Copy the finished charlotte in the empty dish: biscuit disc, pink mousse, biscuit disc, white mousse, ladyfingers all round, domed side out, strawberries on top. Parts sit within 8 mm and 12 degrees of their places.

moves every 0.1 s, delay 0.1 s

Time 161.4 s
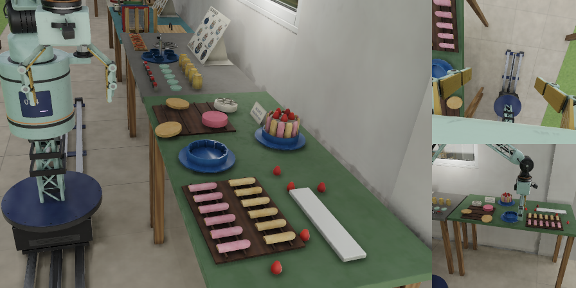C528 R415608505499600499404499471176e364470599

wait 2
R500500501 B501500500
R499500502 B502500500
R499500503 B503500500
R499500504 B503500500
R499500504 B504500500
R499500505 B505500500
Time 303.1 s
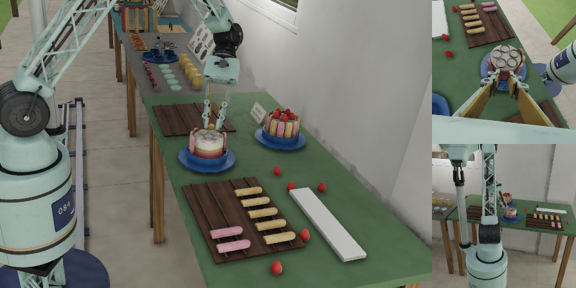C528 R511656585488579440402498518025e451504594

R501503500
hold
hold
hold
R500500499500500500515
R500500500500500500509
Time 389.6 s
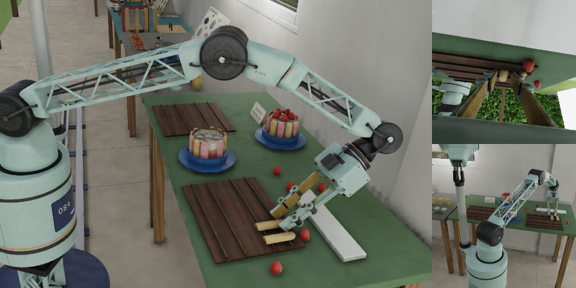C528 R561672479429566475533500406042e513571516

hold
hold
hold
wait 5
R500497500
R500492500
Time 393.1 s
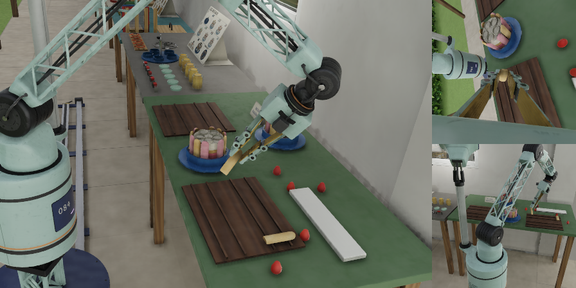C528 R529646523450582528584554492025e476515518

R485497521514494492500
R485496520514494492500
R485496519513494491500
R487497517512495491500
R488497516512495491500
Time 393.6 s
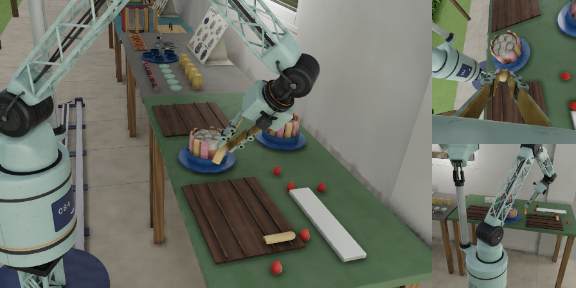C528 R521644534458580542591539515025e467506518

R491498513511496492500
R492498511510496492500
R494499509509497492500
R494500508507497492500
R496501507506498492500
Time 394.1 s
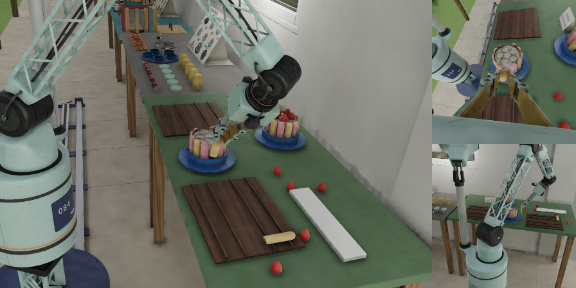C528 R516643541467578554594520528025e459501517

R497500506506498492500
R498500504505498493500
R499501502505499494500
R498503503504499494500
R498504504503499495500
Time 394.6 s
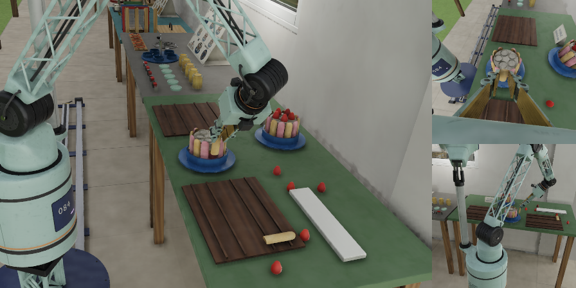C528 R515644543475576560594504533025e455498515

R497506506502499496500
R497509506
R498509507501500499500
R499507506
R499504504
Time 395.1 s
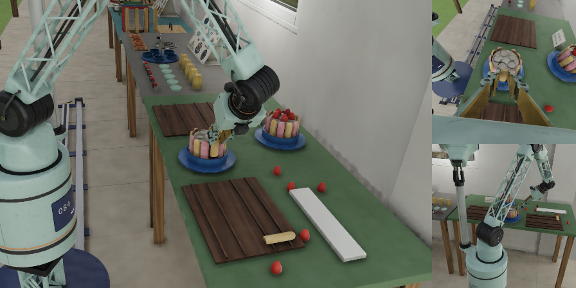C528 R513648546478575562594498534025e455498515

R499503502
hold
R500500500
hold
hold
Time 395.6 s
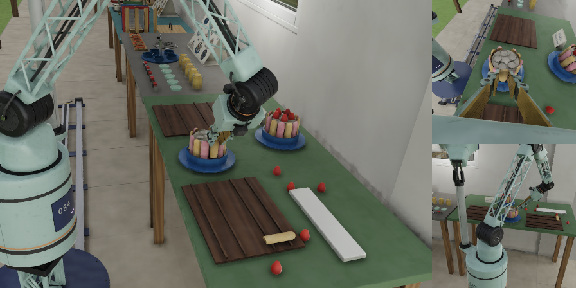C528 R513649547479575562594498534025e456498515

hold
R499500501
R498501503
R498501504
R499501503
R499500502
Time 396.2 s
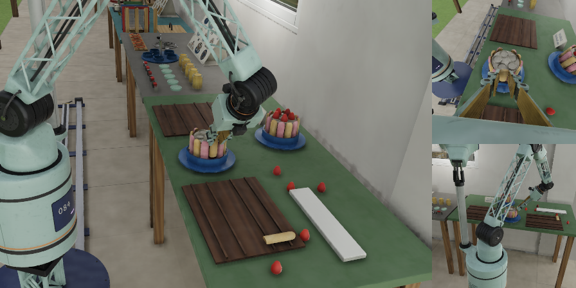C528 R512649549479575562594498534025e456498516

hold
R500501501
R500503500
R500504500
R500505501
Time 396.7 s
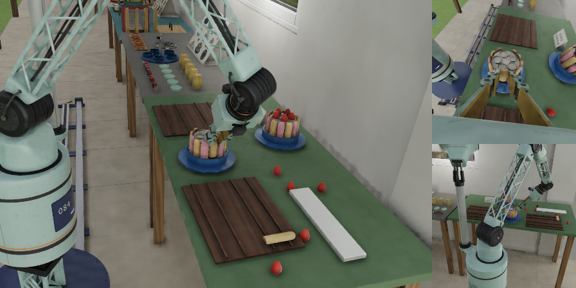C528 R512650549479575562594498534025e456498516

R500505501
R500504500
R500503499
hold
R500501500
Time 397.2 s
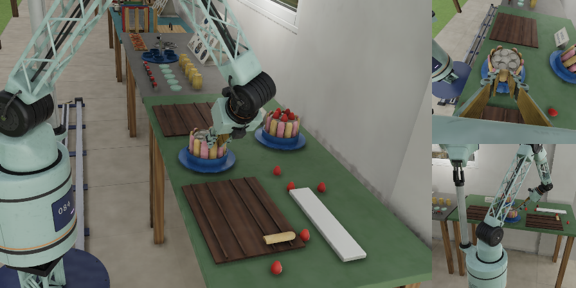C528 R512652549479575563594498534025e457499516

hold
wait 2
R500500500500500500515
R500500500500500500508
hold
hold
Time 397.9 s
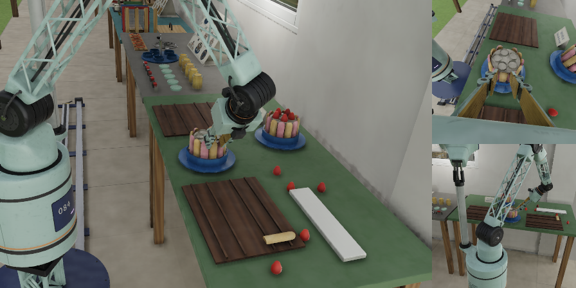C528 R512653549479575562594498534040e457500516

hold
hold
hold
hold
R500497498
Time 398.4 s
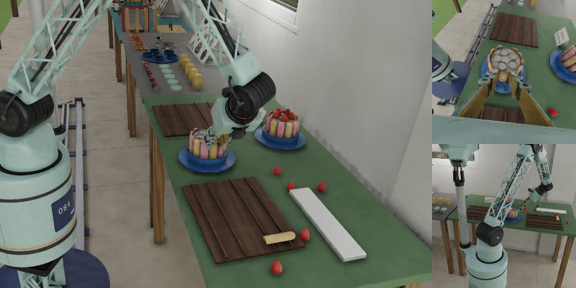C528 R512653549479575562594498534033e457500516

R501492496
R504485491
R506480488499501502504
R505483488496501507500
R504489490492502511500
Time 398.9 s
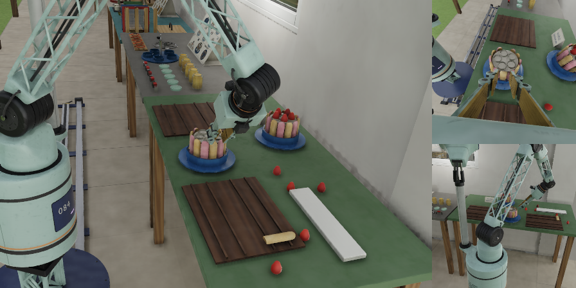C528 R514645545478576561594501533036e455498515

R506496490490503513500
R506498488490503513500
R510501485490504513500
R512501482489505512500
R514503480488505511504
